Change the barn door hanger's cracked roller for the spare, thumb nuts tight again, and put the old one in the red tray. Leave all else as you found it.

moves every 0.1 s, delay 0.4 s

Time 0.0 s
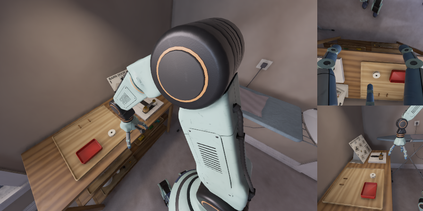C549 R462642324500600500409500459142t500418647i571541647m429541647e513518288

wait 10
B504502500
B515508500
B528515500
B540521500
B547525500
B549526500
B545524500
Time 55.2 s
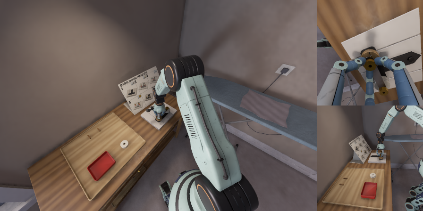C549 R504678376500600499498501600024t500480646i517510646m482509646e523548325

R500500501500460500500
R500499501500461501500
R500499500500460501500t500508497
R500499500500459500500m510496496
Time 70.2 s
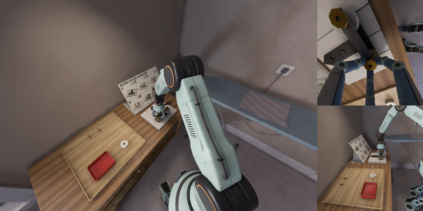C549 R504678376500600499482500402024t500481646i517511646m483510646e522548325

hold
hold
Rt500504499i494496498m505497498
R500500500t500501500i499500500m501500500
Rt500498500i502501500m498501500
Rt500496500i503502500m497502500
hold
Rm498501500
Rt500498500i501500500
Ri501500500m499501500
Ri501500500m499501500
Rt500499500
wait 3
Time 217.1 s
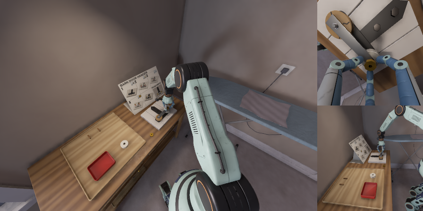C549 R522678397501600499533501594035t500475647i522513647m478512647e532558334

Rt500505497i492495496m508495496
Rt500509495i486492493m514492493
Rt500510495i484491492m515491492
hold
Rm514492493
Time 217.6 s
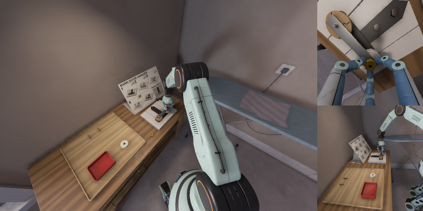C549 R522678397501600499533501594026t500480647i519511647m482511647e532558334

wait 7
R499499500500495500500
R499499500500480500500
R500499500500467500500
R500499500500461500500
R500499500499460500500t500510496i487491493m515493493
R500499500499460500500
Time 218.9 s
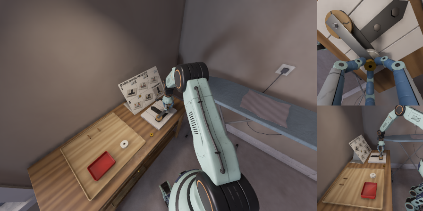C549 R522678397501600499530501595024t500481646i517511646m483510646e532558334

R500499500499460500500
R500499500499461501500
R500499500499460501500
R500499500500460500500
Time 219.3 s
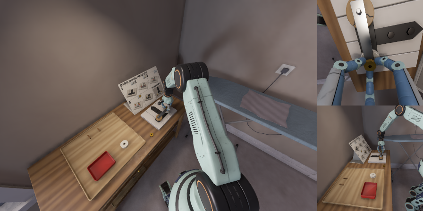C549 R522678397502600499477501597024t500481646i517511646m483509646e532558334

R499499499500460500500
R499499499500460500500
R500499500499461500500
R500499500499461500500
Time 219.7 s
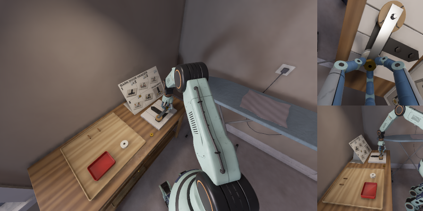C549 R522678397501600499426502567024t500481646i517511646m483509646e532558334

R500499499499460500500
R500499499500460500500
R500500499500460500500
R500499500499460500500
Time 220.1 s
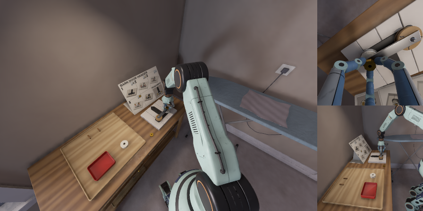C549 R521678397502600499401502514024t500480646i517510646m483509646e532558333

R500499500499460500500
R500499500499460500500i488491493
R500499499499460500500
R500499499499465501500
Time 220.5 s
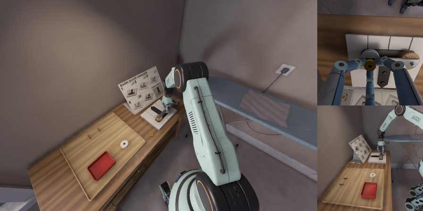C549 R521678397502600500410502456024t500480646i517510646m483509646e532557333

R500499500500480501500
R500500500500494500500
hold
hold
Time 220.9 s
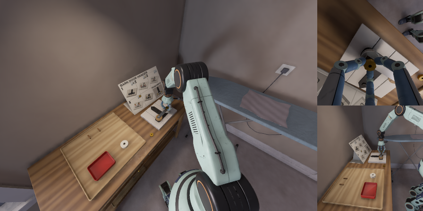C549 R521678397502600500451501413024t500480646i517510646m483509646e532557333

R500500500500500500500
hold
R500499500
hold
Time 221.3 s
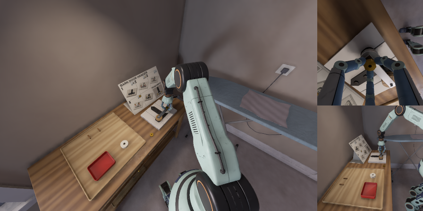C549 R521678397501600500467500405024t500480646i518510646m483510646e532558333

R500498500
hold
R500500500
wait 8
Ri486492493m514492493
hold
hold
hold
hold
hold
hold
hold
R500500500t500506498i492496497m508496497
Rt500501500i499500500m501500500
Rt500498500i502501500m498501500
Rt500496500i503502500m497502500
Rt500495499i503502499m496502499
Rt500497500
Rt500498500i502501500m497502500
hold
hold
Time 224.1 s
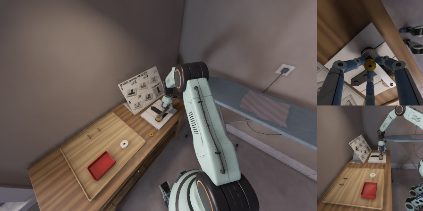C549 R521678397501600500467500405030t500477646i520511647m481511647e532557333

Rt500499500
hold
hold
hold
R500499500
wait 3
R500500500500507500500
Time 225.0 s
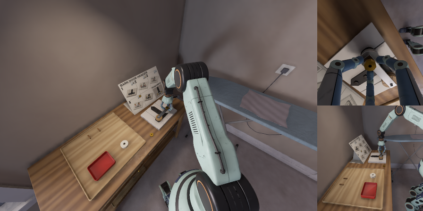C549 R521678397501600500467500405036t500474646i522513647m478513646e532558333

R500500500500519500500
R500500500501528500500
R500500500501531500500
R500500500500531500500
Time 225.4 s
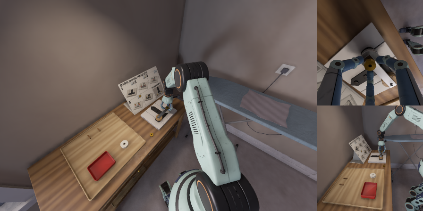C549 R521677397501600500466500406036t500474646i522513647m478513646e532557333

R500500500500531500500
R501500500500531500500
R500500500500531500500
R500500500500531499500
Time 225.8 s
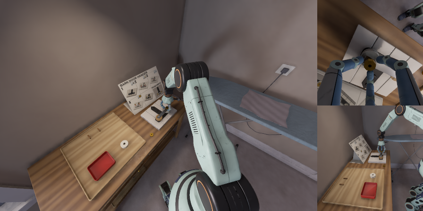C549 R521677397501600500431501427036t500474646i522513647m478513646e532557333

R500500500500530499500
R500500500501530500500
R500500500501531500500
R501500500500531500500
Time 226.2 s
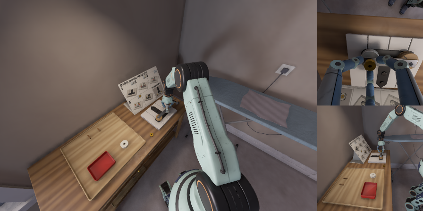C549 R521677397501600499406501466036t500474646i522513647m478513646e532557333

R500500500500531500500
R500500500500531500500
R500500500501531500500
R500500500501531500500
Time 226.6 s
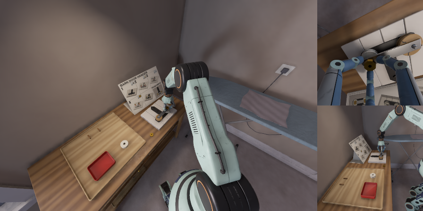C549 R522677397502600500401502511036t500474646i522513647m478513646e532557333

R500500500500531500500
R500500500500531500500
R500500500500530500500
R500500500500531500500
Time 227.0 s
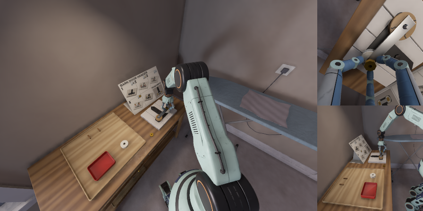C549 R522677397501600500416501555036t500474646i522513647m478513646e532557333

R500500500500531499500
R500500500501531499500
R500500500501531500500
R500500500500530500500
